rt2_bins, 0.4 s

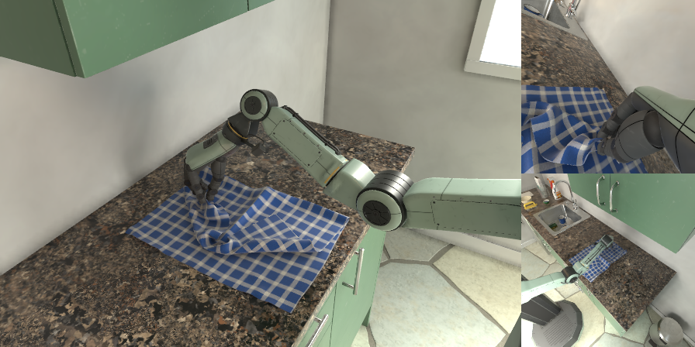R 34 791 56, -5 7 -100, -64 76 9, 0, tips 19 47 150, 29 65 151, 5 63 150, -16 58 146. Camera -571 223 681, 68 46 -57, 54 -84 -3

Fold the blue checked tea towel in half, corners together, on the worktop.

0 122 134 142 134 128 130 255 128 128 128 128 128 128 128 128 128 128 128 128
